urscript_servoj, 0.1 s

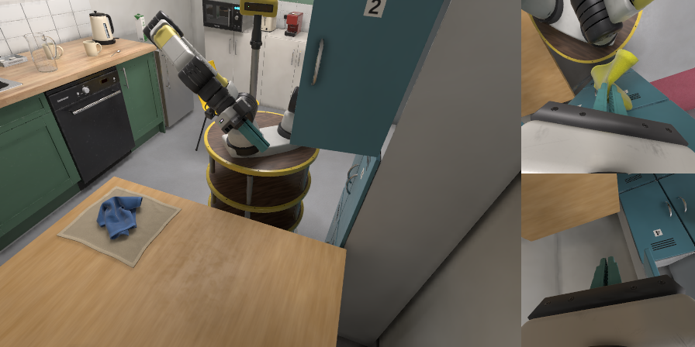R joints -54 -39 -62 123 -1 43 -55, 471 -257 450, 58 53 -62, -66 75 3, 4. L joints -44 -43 -23 116 -20 105 31, 228 263 513, 1 -8 -100, -17 98 -8, 7. Camera 1045 -583 873, -68 39 -62, 44 90 8
servoj([-0.9390, -0.6799, -1.0787, 2.1483, -0.0214, 0.7566, -0.9685]) # right
rq_move(246) # right
servoj([-0.7599, -0.7496, -0.4041, 2.0326, -0.3573, 1.8266, 0.5451]) # left
rq_move(238) # left

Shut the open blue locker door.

servoj([-1.0324, -0.6833, -1.0480, 2.1399, -0.0190, 0.7130, -0.9401]) # right
rq_move(255) # right
servoj([-0.7615, -0.7494, -0.4036, 2.0321, -0.3582, 1.8278, 0.5422]) # left
rq_move(244) # left
